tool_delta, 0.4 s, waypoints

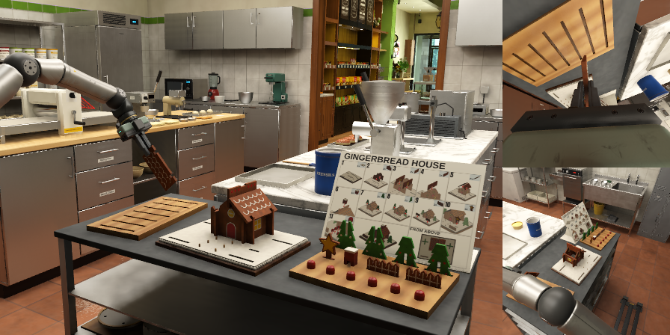R -362 299 1713, 53 83 -16, 63 -26 74, 7. Base. Camera 525, 0 20 98, 100 -1 0

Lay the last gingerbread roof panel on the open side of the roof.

R439515492514532533493 B500500500
